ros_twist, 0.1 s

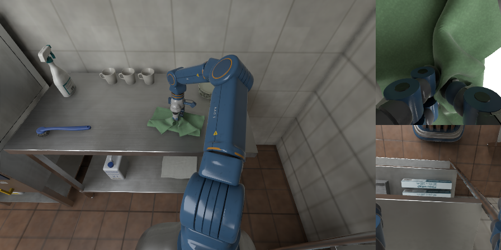R 379 11 1100, 0 0 -100, 0 100 0, 115, tips 0 -72 116, 15 70 117, -15 70 117. L -81 673 949, -3 -14 -99, -24 -96 14, 0, tips 0 13 118, 16 -8 120, -15 -8 120. Camera -21 75 1634, -1 62 -79, 100 1 0

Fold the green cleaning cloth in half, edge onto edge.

right_twist: {linear: {x: 0.000, y: 0.000, z: 0.000}, angular: {x: 0.00, y: 0.00, z: 0.00}}
right_gripper: {position: 0.115}
right_thumb: {thumb_x: 0.000, thumb_y: 0.000, thumb_z: 0.000}
right_index: {index_x: 0.000, index_y: 0.000, index_z: 0.000}
right_middle: {middle_x: 0.000, middle_y: 0.000, middle_z: 0.000}
left_twist: {linear: {x: -0.001, y: 0.021, z: -0.040}, angular: {x: -0.09, y: 0.04, z: 0.01}}
left_gripper: {position: 0.000}
left_thumb: {thumb_x: 0.000, thumb_y: 0.000, thumb_z: 0.000}
left_index: {index_x: 0.000, index_y: 0.000, index_z: 0.000}
left_middle: {middle_x: 0.000, middle_y: 0.000, middle_z: 0.000}
